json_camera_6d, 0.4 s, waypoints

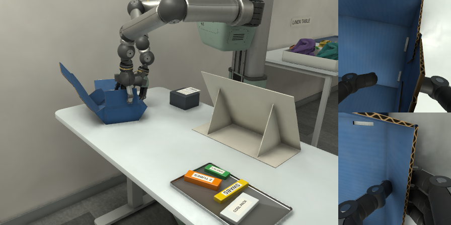R -181 -61 1633, -29 93 22, 83 13 54, 0, tips 0 -11 145, 23 7 146, 0 4 147, -23 2 146. L -199 -59 1449, -6 89 46, 42 44 -79, 40, tips 0 29 129, 23 -102 130, 0 -28 131, -23 -101 130. Base. Camera 1361, 2 -92 -38
{"right": {"position": [-0.181, -0.061, 1.633], "rotation": [-0.473, -0.344, 0.811, 0.831, 0.134, 0.540], "gripper": 0.000, "thumb": [0.000, -0.011, 0.145], "index": [0.023, 0.007, 0.146], "middle": [0.000, 0.004, 0.147], "ring": [-0.023, 0.002, 0.146]}, "left": {"position": [-0.199, -0.059, 1.449], "rotation": [0.905, -0.144, 0.399, 0.420, 0.441, -0.793], "gripper": 0.040, "thumb": [0.000, 0.029, 0.129], "index": [0.023, -0.102, 0.130], "middle": [0.000, -0.028, 0.131], "ring": [-0.023, -0.101, 0.130]}, "base": [0.000, 0.000, 0.000]}

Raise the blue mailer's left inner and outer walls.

{"right": {"position": [-0.182, -0.058, 1.634], "rotation": [-0.476, -0.343, 0.810, 0.830, 0.128, 0.542], "gripper": 0.000, "thumb": [0.000, 0.007, 0.136], "index": [0.023, -0.005, 0.140], "middle": [0.000, -0.007, 0.141], "ring": [-0.023, -0.008, 0.140]}, "left": {"position": [-0.206, -0.061, 1.460], "rotation": [0.899, -0.151, 0.410, 0.436, 0.390, -0.811], "gripper": 0.039, "thumb": [0.000, 0.028, 0.129], "index": [0.023, -0.104, 0.128], "middle": [0.000, -0.028, 0.131], "ring": [-0.023, -0.103, 0.128]}, "base": [0.000, 0.000, 0.000]}
